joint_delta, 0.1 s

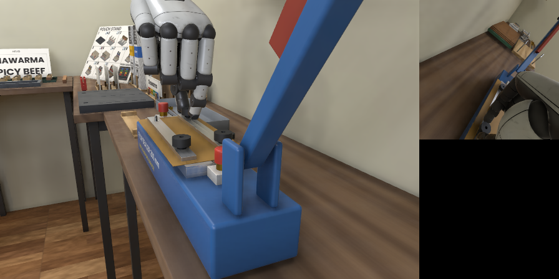R joints -12 6 89 -72 109 64, 575 -26 102, 1 0 -100, 9 -100 0, 8, tips 21 46 176, 23 87 178, 10 64 89, -15 61 79, -31 59 72. Torso joints 204. Base. Camera 411 -507 205, 37 88 -31, 92 -39 0

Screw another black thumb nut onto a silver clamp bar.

R500500501501500500503t500498500i500501500m500500500r500500500l501500500 B500500500
